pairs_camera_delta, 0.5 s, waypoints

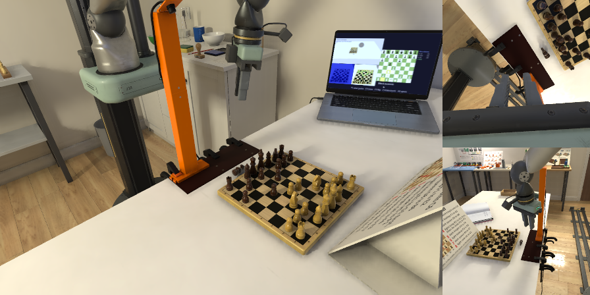R 49 -137 683, -9 86 50, 18 51 -84, 21. Camera 1169, -7 -85 -53

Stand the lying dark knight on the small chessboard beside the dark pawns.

position x=-11 y=+122 z=+4 rotation rx=-11.5 ry=-29.0 rz=+7.5
